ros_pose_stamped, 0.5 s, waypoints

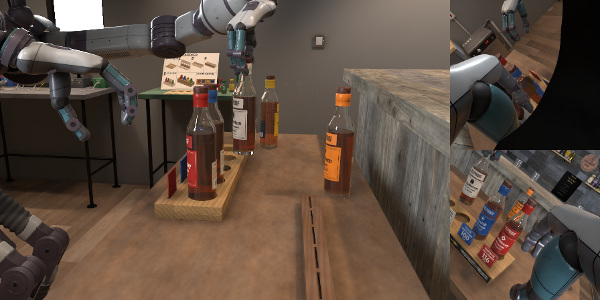R 540 -520 197, 33 8 -94, 91 24 34, 60, tips 21 18 153, 30 98 155, 6 98 155. L 801 -195 277, 0 0 -100, 50 87 0, 15, tips 23 -39 153, 30 -72 154, 6 -77 155. Camera 765 -1247 335, -1 97 -25, 100 1 0
right_pose: {position: {x: 0.5401, y: -0.5198, z: 0.1975}, orientation: {x: 0.601, y: 0.780, z: 0.135, w: 0.106}}
right_gripper: {position: 0.0599}
right_thumb: {thumb_x: 0.0211, thumb_y: 0.0179, thumb_z: 0.1529}
right_index: {index_x: 0.0298, index_y: 0.0982, index_z: 0.1546}
right_middle: {middle_x: 0.0056, middle_y: 0.0983, middle_z: 0.1548}
left_pose: {position: {x: 0.8015, y: -0.1951, z: 0.2771}, orientation: {x: 0.257, y: 0.966, z: 0.000, w: 0.000}}
left_gripper: {position: 0.0151}
left_thumb: {thumb_x: 0.0226, thumb_y: -0.0388, thumb_z: 0.1525}
left_index: {index_x: 0.0303, index_y: -0.0719, index_z: 0.1543}
left_middle: {middle_x: 0.0061, middle_y: -0.0768, middle_z: 0.1546}

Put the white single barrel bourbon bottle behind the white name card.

right_pose: {position: {x: 0.5395, y: -0.5198, z: 0.1976}, orientation: {x: 0.601, y: 0.780, z: 0.135, w: 0.106}}
right_gripper: {position: 0.0601}
right_thumb: {thumb_x: 0.0212, thumb_y: 0.0175, thumb_z: 0.1530}
right_index: {index_x: 0.0300, index_y: 0.0986, index_z: 0.1546}
left_pose: {position: {x: 0.7554, y: -0.2339, z: 0.2810}, orientation: {x: 0.400, y: 0.917, z: 0.002, w: -0.001}}
left_gripper: {position: 0.0005}
left_thumb: {thumb_x: 0.0266, thumb_y: -0.0699, thumb_z: 0.1405}
left_index: {index_x: 0.0291, index_y: -0.0516, index_z: 0.1456}
left_middle: {middle_x: 0.0068, middle_y: -0.0632, middle_z: 0.1486}
